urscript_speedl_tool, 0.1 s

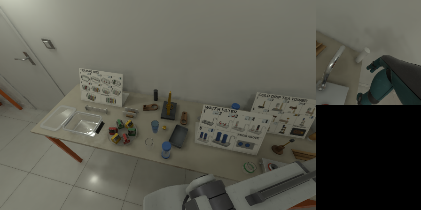R 885 767 153, 0 100 -1, 85 0 -53, 70, tips 15 5 122, 24 89 123, 6 90 123, -9 31 78, -19 32 70. Base. Head -2 48. Camera 914, 0 74 67, 100 0 0

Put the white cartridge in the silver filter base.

speedl(in_tool([0.043, 0.149, -0.043, 0.01, 0.03, -0.74]), a=5)
rq_move(64)
set_thumb([0.000, 0.000, 0.000])
set_index([0.000, 0.000, 0.000])
set_middle([0.000, 0.000, 0.000])
set_ring([0.000, 0.000, 0.000])
set_little([0.000, 0.000, 0.000])
set_base([0.000, 0.000, 0.00])
set_head([0.00, 0.00])
